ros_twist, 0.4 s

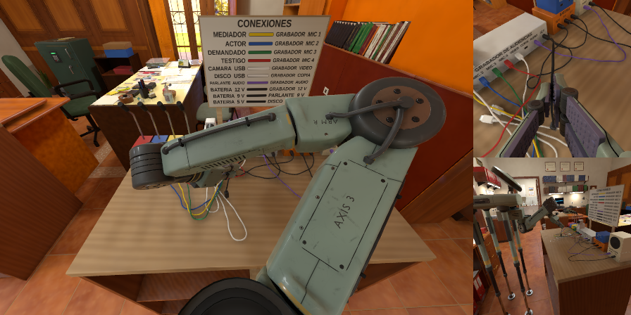R 599 15 145, 58 -55 -61, -72 -70 -6, 3. Base. Head 0 41. Camera 240 0 505, 75 0 -66, 0 -100 0

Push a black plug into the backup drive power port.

twist: {linear: {x: -0.013, y: -0.069, z: -0.005}, angular: {x: 0.30, y: 0.24, z: -0.39}}
gripper: {position: 0.000}
cmd_vel: {linear: {x: 0.000, y: 0.000}, angular: {z: 0.000}}
head: {pan: 0.00, tilt: 0.00}
